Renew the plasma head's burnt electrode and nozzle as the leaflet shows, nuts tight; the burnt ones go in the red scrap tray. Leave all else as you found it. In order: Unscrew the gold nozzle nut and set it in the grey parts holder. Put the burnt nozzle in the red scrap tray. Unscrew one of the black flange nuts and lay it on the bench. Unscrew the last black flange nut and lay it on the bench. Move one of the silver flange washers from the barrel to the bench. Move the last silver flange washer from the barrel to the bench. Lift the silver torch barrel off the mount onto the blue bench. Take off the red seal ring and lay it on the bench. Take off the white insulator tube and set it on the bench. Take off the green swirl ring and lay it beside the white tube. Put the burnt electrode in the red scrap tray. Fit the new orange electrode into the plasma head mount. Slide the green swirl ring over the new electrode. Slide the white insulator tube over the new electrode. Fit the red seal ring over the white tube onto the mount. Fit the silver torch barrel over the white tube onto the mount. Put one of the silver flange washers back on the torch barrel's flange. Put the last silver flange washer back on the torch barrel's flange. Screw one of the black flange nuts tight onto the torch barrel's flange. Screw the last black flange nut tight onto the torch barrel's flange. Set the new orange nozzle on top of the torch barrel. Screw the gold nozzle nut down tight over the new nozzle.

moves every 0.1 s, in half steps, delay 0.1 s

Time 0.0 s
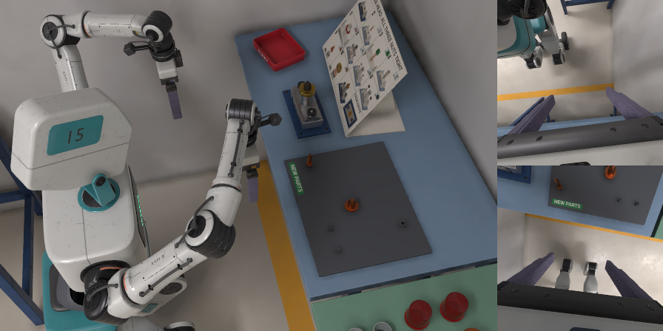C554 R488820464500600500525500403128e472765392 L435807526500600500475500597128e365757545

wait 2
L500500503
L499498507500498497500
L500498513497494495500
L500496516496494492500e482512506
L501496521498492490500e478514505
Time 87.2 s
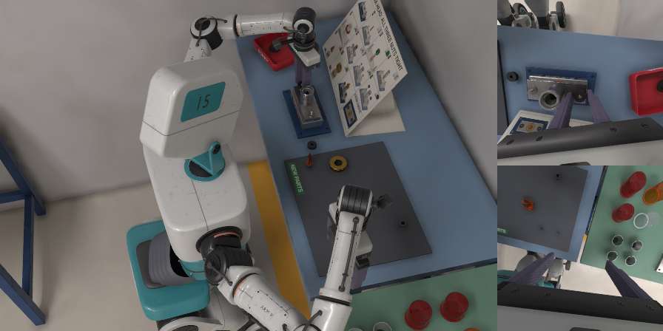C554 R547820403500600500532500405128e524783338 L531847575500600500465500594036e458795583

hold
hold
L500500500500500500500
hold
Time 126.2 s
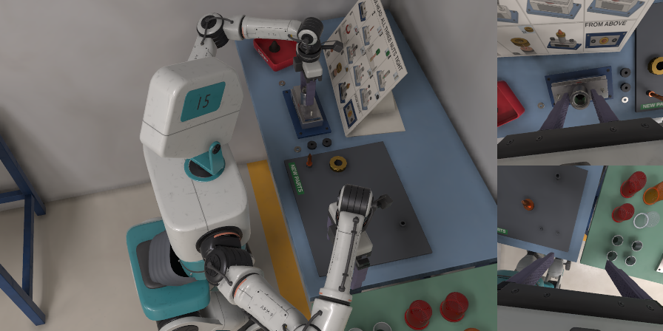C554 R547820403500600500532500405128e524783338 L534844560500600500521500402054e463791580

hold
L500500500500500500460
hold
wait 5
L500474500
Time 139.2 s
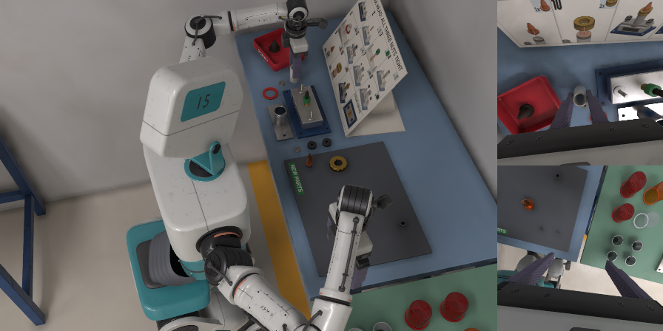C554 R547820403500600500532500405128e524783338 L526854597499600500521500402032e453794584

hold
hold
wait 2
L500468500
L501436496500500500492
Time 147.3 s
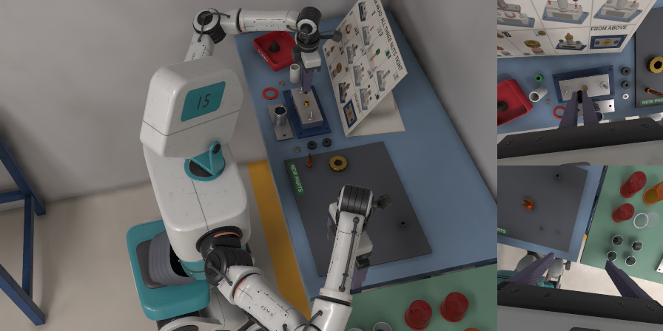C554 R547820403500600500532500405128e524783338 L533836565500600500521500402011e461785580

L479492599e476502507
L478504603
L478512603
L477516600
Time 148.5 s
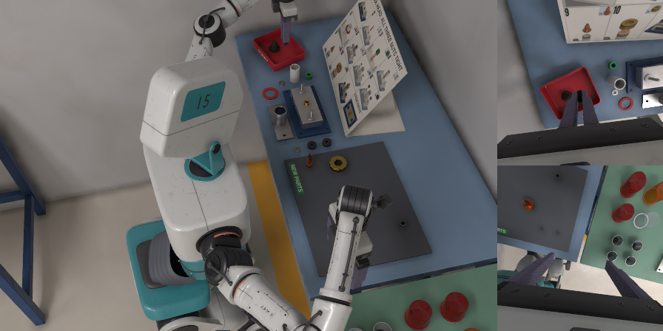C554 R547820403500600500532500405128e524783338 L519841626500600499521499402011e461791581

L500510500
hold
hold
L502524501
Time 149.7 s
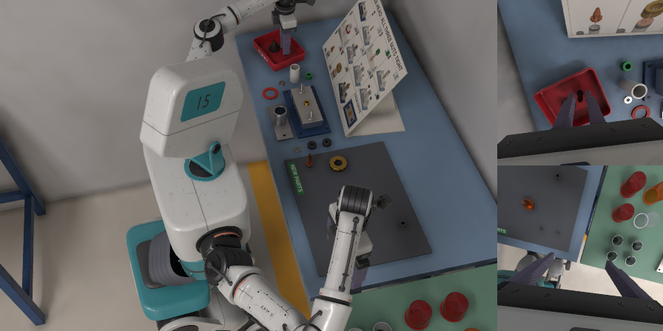C554 R547820403500600500532500405128e524783338 L519855628500600500521500402026e459796583

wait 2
L500484500
L500466500e505478494
L501448498
L501440493
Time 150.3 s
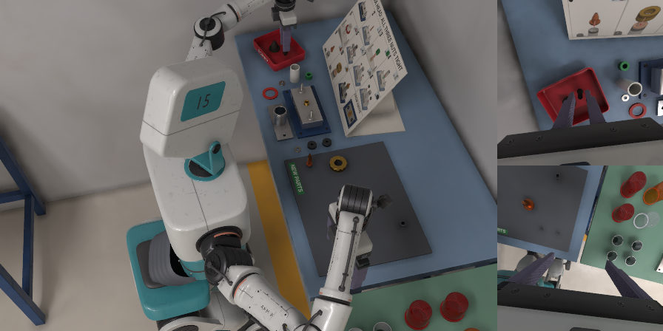C554 R547820403500600500532500405128e524783338 L519850628500600500521500402026e460794582

L505448460
L508458424
L509474404
L511488395
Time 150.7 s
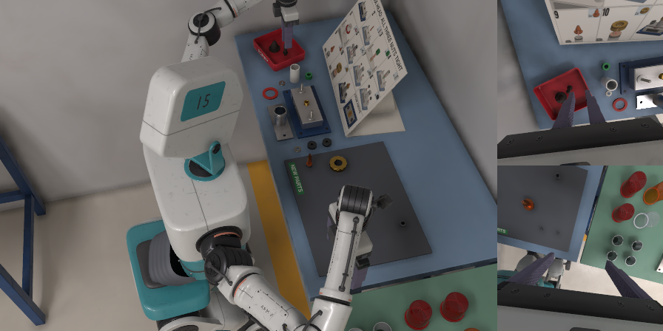C554 R547820403500600500532500405128e524783338 L520839616500600500521500402026e456790582

L512496391
L513498389
L512496388
L510496390e505490497
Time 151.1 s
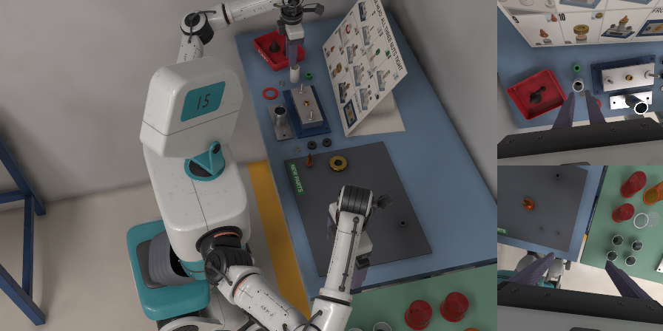C554 R547820403500600500532500405128e524783338 L523838593500600501521501402026e451790583

L513496389e511484493
L513498389e519486492
L513498389e524480489
L512498391e531480487
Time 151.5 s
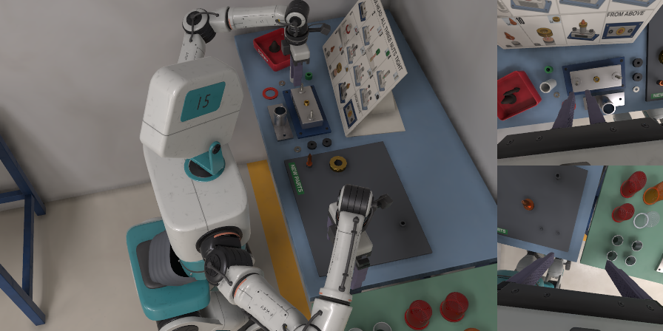C554 R547820403500600500532500405128e524783338 L526837569500600501521501402026e453787582

L513496389e540480483
L513498389e543478479
L512498391
L512496391
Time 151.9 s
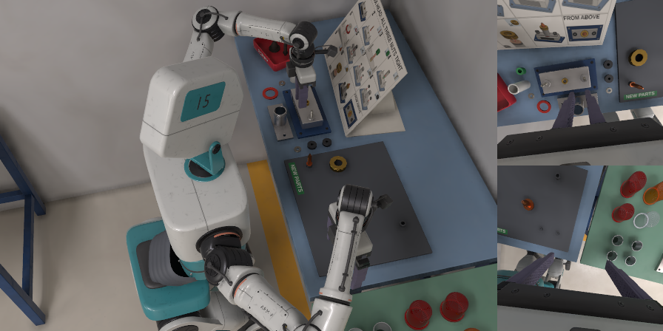C554 R547820403500600500532500405128e524783338 L529837545500600500521500402026e461782579

L512496391
L512498391
L512498394
L511500398e555472449
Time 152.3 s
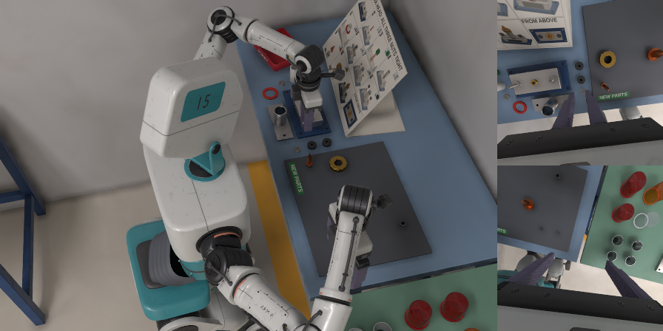C554 R547820403500600500532500405128e524783338 L531836524500600500521500402026e473777571

L510508415
L507516438
L504518467
L502512488
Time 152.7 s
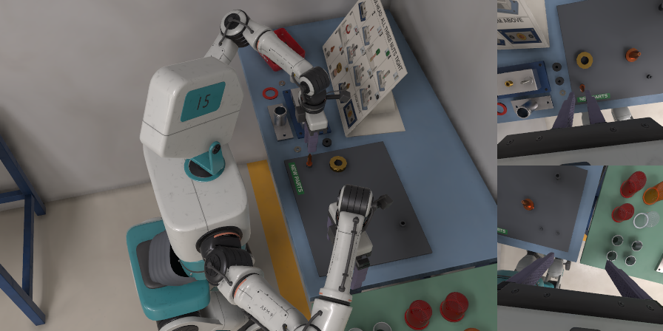C554 R547820403500600500532500405128e524783338 L533838505500600500521500402026e483773562

L500506500500500500500
hold
hold
L500520500
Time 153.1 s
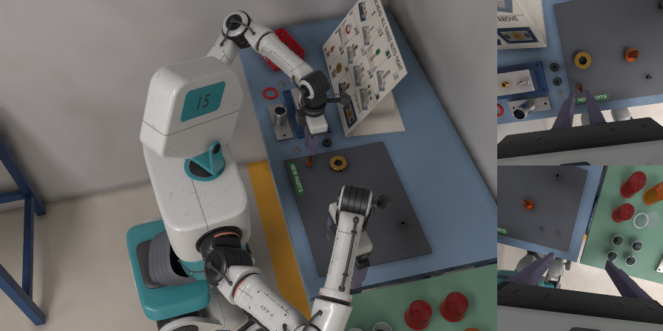C554 R547820403500600500532500405128e524783338 L534839504500600500521500402026e485773561

L498544499
L498556499
L500554500
L500542500
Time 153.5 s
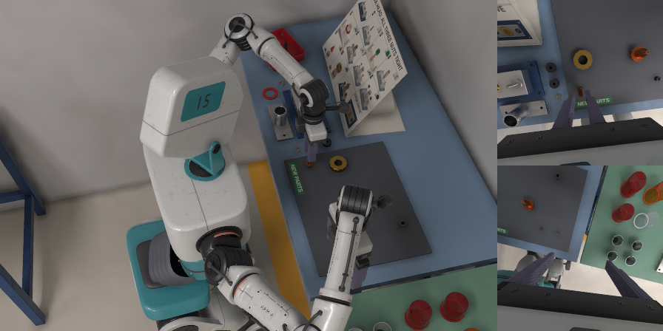C554 R547820403500600500532500405128e524783338 L533849504500600500521500402026e486777562

L500530500
L500516500
hold
hold
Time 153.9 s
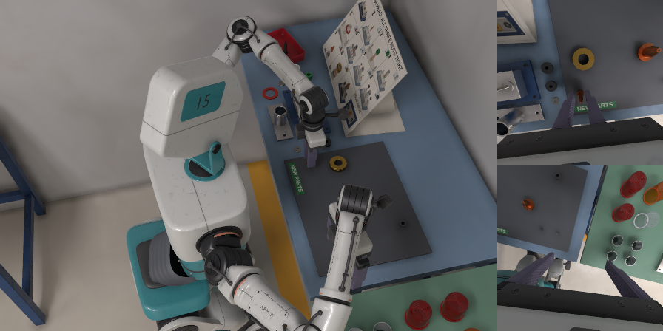C554 R547820403500600500532500405128e524783338 L533854504500600500521500402026e487780563

L500498500500500500474
hold
L500500500
hold
L500496500
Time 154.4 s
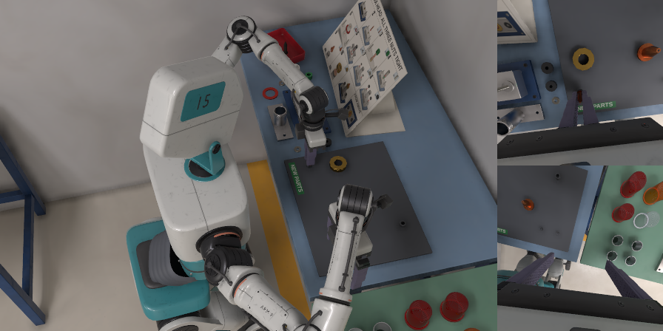C554 R547820403500600500532500405128e524783338 L533854504500600500521500402011e487780563

L500470500
L501442506
L501434534e470476512
L501440565e456484526
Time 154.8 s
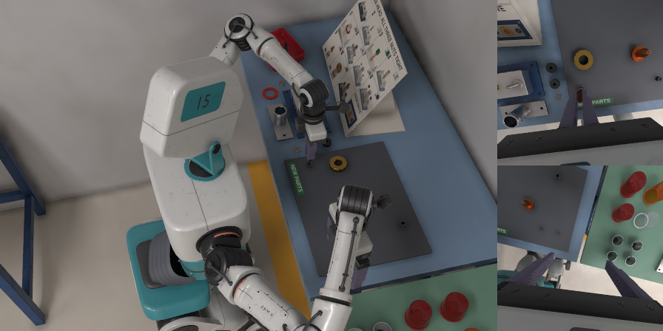C554 R547820403500600500532500405128e524783338 L533846505500600500521500402011e486777562

L500454588
L503464598
L503470601
L503472601
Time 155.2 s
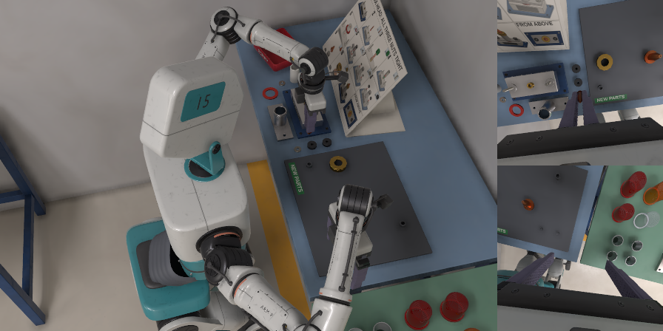C554 R547820403500600500532500405128e524783338 L534836525500600499521499402011e475777569

L502476602
L502484602
L501506599e468514520
L502528589
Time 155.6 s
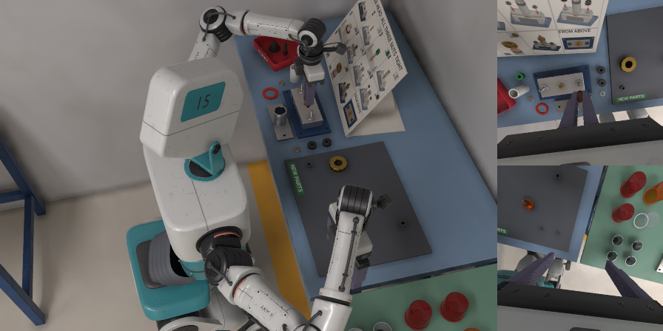C554 R547820403500600500532500405128e524783338 L534832547500600499521499402011e467780575

L501540568
L501544542
L502532520
L501518506
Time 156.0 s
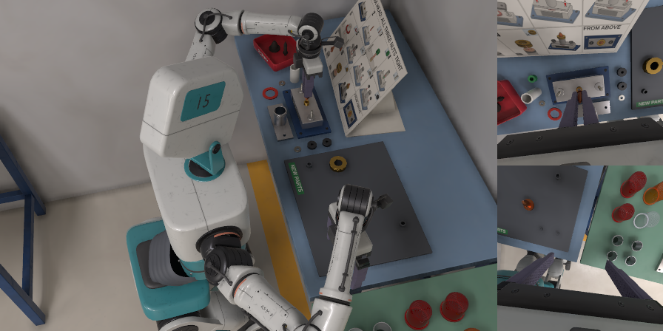C554 R547820403500600500532500405128e524783338 L534839559500600500521500402011e463785579

hold
hold
hold
L500502500
L500504500
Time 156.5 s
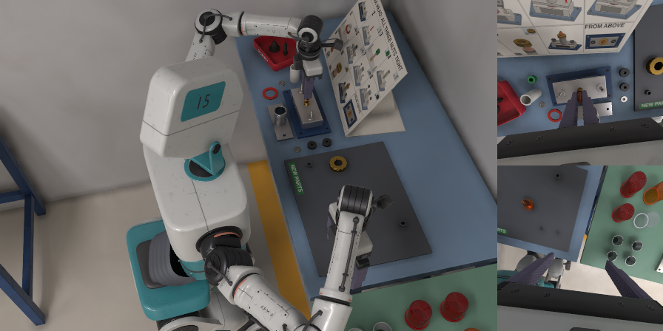C554 R547820403500600500532500405128e524783338 L534842560500600500521500402011e462786579

L500506500
L500510500
L500512500
L500510500
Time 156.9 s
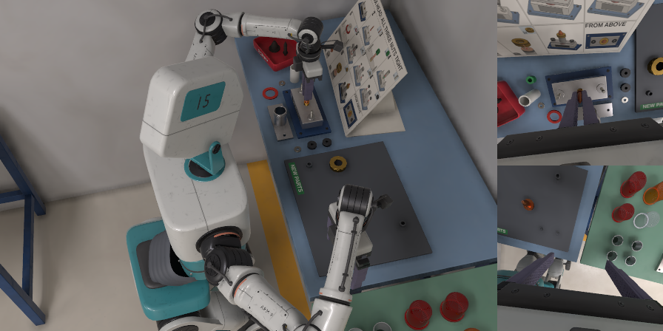C554 R547820403500600500532500405128e524783338 L534844560500600500521500402011e462786580

L500510500
L500510500500500500515
L500508500
hold
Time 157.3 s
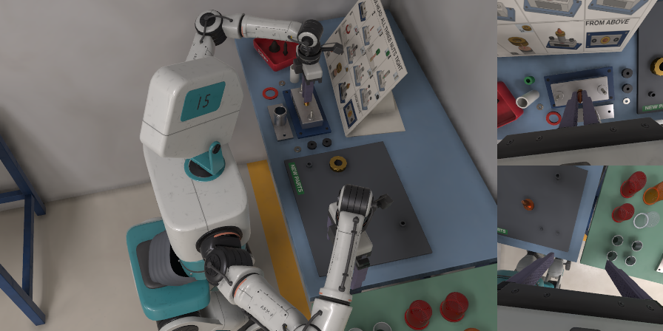C554 R547820403500600500532500405128e524783338 L534846560500600500521500402011e462787580

hold
hold
hold
L500484500
L500464500
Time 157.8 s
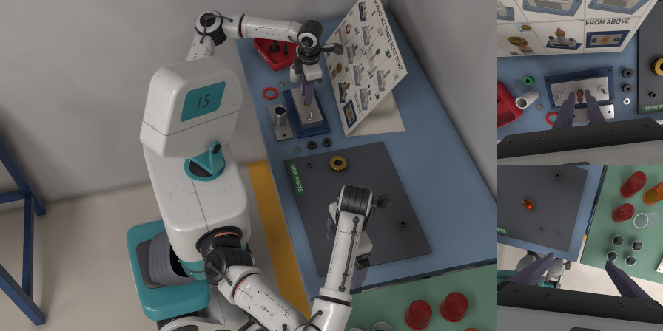C554 R547820403500600500532500405128e524783338 L534846560500600500521500402026e462787580

L500448500
L501442506500500500511
L504450537
L508464569e498488496
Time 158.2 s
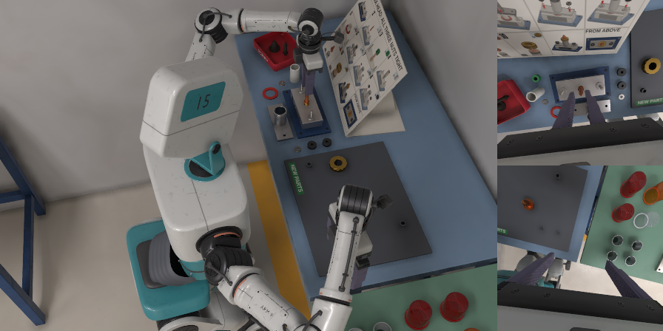C554 R547820403500600500532500405128e524783338 L534835562500600500521500402026e463784579

L510494589e501496498
L511518597
L513534601
L513540598
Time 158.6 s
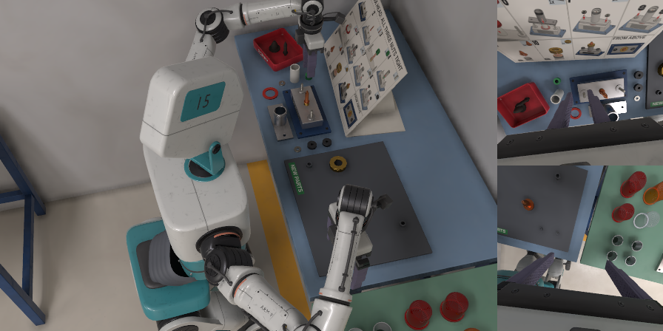C554 R547820403500600500532500405128e524783338 L536834581500600499521499402037e463784578

L510550589
L509558574
L506562546
L503560515
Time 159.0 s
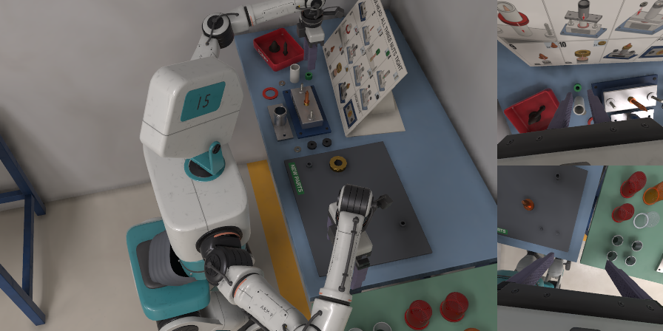C554 R547820403500600500532500405128e524783338 L538845599499600499521499402037e467789579

L502546501
L500532500
L500516500
hold
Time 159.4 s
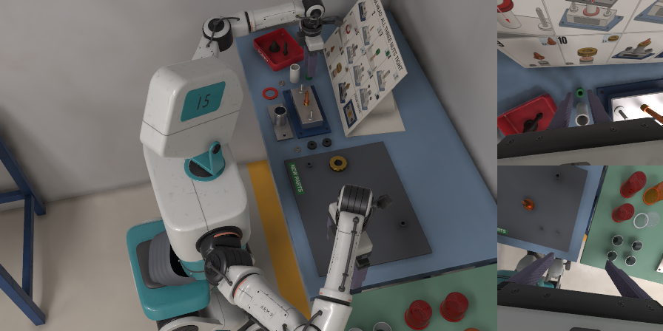C554 R547820403500600500532500405128e524783338 L538855600500600500521500402037e466793580

hold
L501516498
L503530500
L500530500
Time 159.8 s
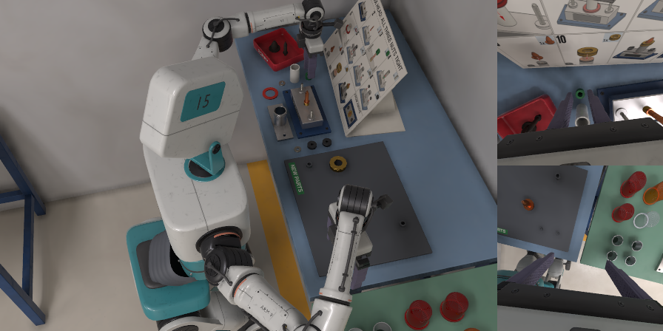C554 R547820403500600500532500405128e524783338 L539856600500600500521500402037e466794580

L500522500
L500512500
hold
hold
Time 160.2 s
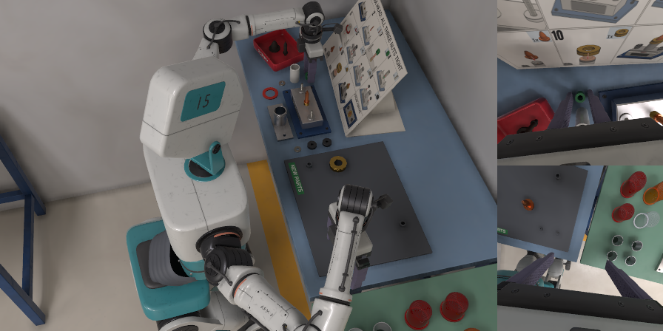C554 R547820403500600500532500405128e524783338 L539861600500600500521500402037e466796581

L500500500500500500479
hold
hold
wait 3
L500492500
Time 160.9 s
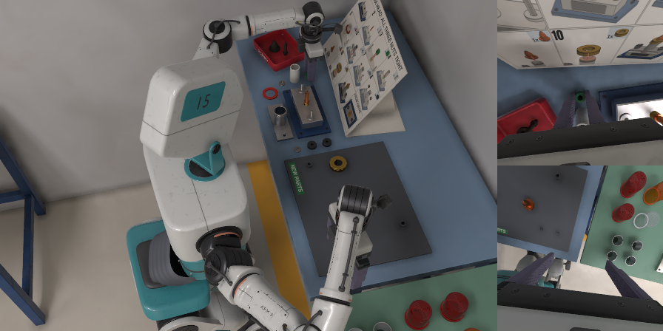C554 R547820403500600500532500405128e524783338 L539861600500600500521500402024e466796581

L500480500
L499458489
L495434468
L492422447e488464495
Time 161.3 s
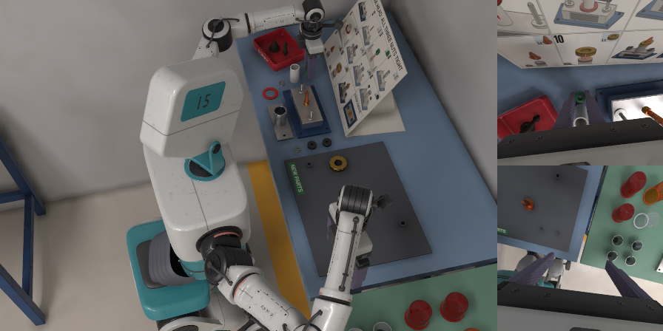C554 R547820403500600500532500405128e524783338 L538854598500600500521500402024e466794580

L490424430e487464494
L491430420e488466493
L490436414e496470492
L488444410
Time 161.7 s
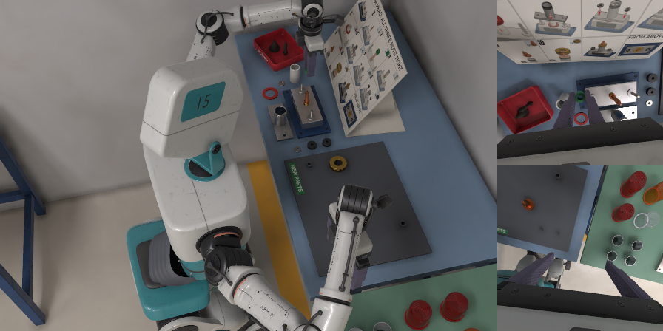C554 R547820403500600500532500405128e524783338 L537840584500600501521501402024e463787579

L488454407
L490474417
L492504437
L495522462
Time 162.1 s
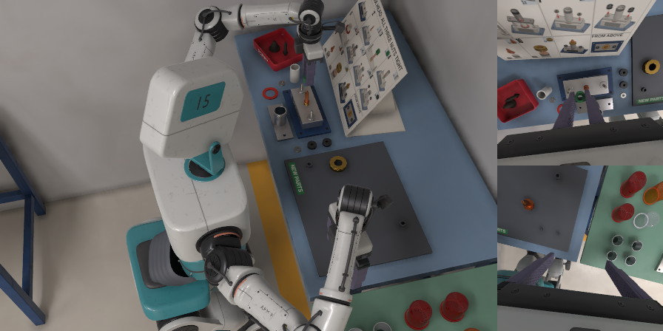C554 R547820403500600500532500405128e524783338 L535830565500600501521501402024e463782578

L500520484
L501510496
hold
hold
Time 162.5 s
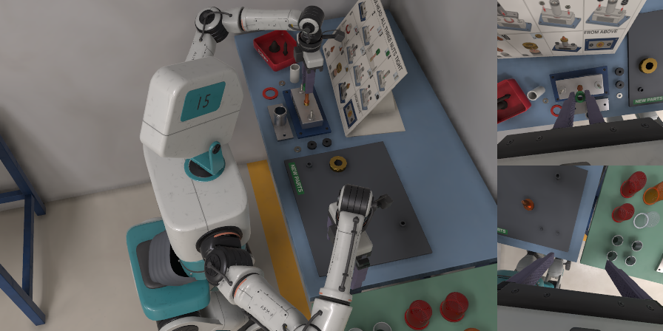C554 R547820403500600500532500405128e524783338 L534834560500600500521500402024e463783578

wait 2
L502504501
L502508501
L502510501
L500512500
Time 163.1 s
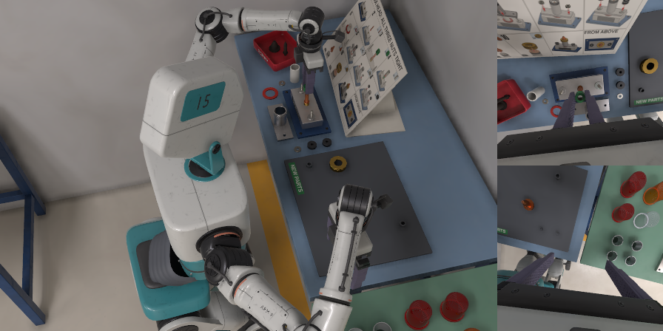C554 R547820403500600500532500405128e524783338 L534834560500600500521500402024e463783578

L500512500
L500512500
L500512500
L500512500
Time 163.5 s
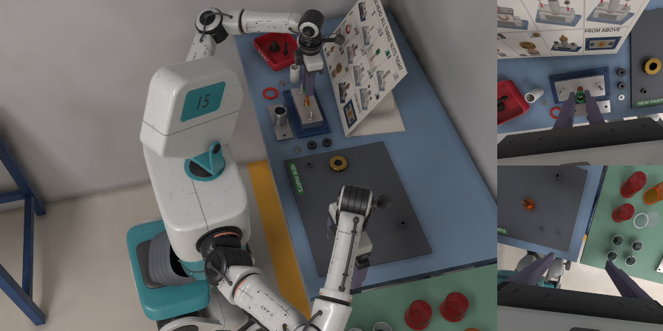C554 R547820403500600500532500405128e524783338 L534837560500600500521500402024e463784579

L500510500
L500510500
L500512500
L500512500
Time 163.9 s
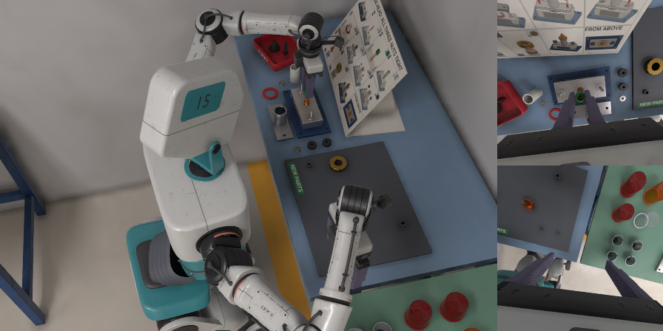C554 R547820403500600500532500405128e524783338 L534840560500600500521500402024e463785579

L500512500
L500512500
L500510500
L500510500
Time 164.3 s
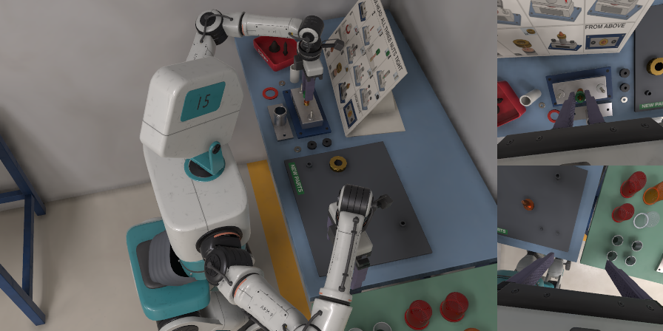C554 R547820403500600500532500405128e524783338 L534842560500600500521500402024e463786579

L500510500
L500512500
L500512500
L500512500
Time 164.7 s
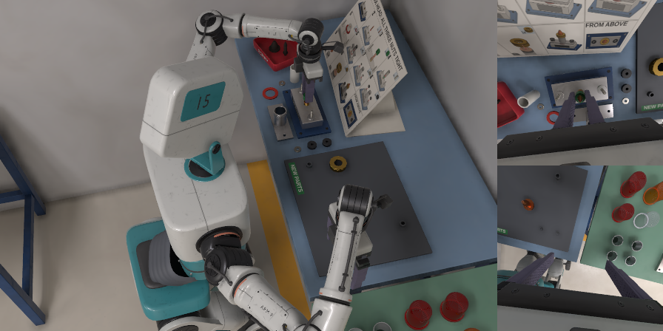C554 R547820403500600500532500405128e524783338 L534844560500600500521500402024e463787580

L500510500
L500510500
L500508500500500500513
L500504500
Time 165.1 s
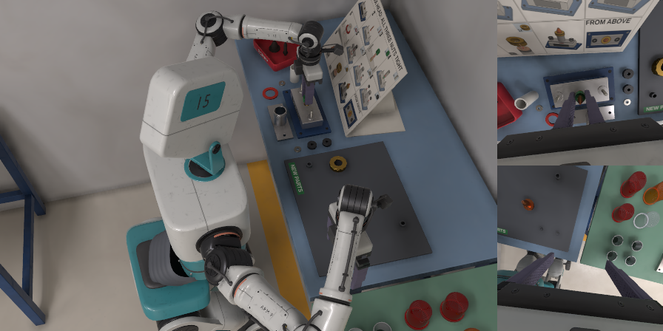C554 R547820403500600500532500405128e524783338 L534847560500600500521500402024e463788580

hold
hold
hold
hold
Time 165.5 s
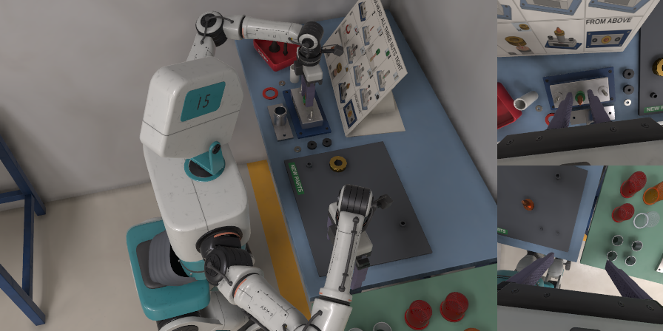C554 R547820403500600500532500405128e524783338 L534848560500600500521500402037e463788580

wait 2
L500482500
L500462500e499480494
L500442500
L498436506500500500508
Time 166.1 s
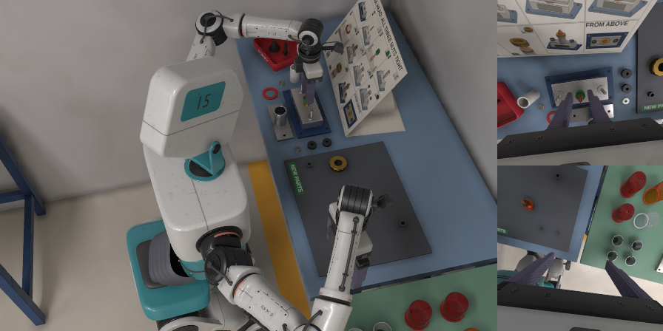C554 R547820403500600500532500405128e524783338 L534843560500600500521500402037e463786580

L492446538
L485464573
L480492594
L479518602
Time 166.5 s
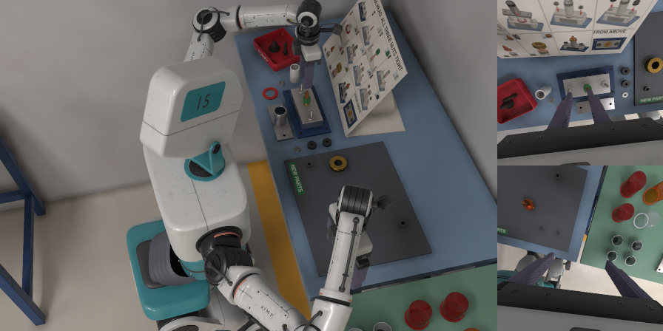C554 R547820403500600500532500405128e524783338 L533833566500600500521500402037e461784579

L477532600
L480536594e477516509
L484538577
L490536554
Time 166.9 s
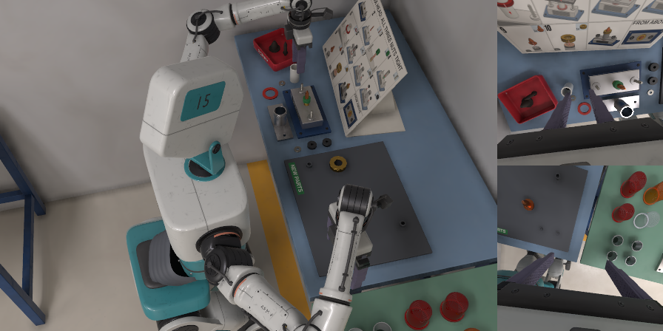C554 R547820403500600500532500405128e524783338 L528838590500600499521499402045e455788582

L494528529
L498516512
hold
L501502498
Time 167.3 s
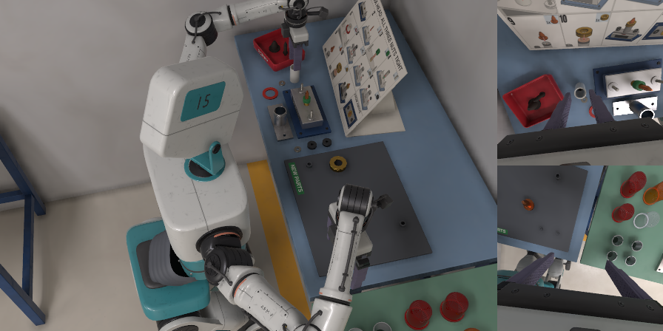C554 R547820403500600500532500405128e524783338 L526843598500600500521500402045e454791583

hold
hold
L500524500
L498546499
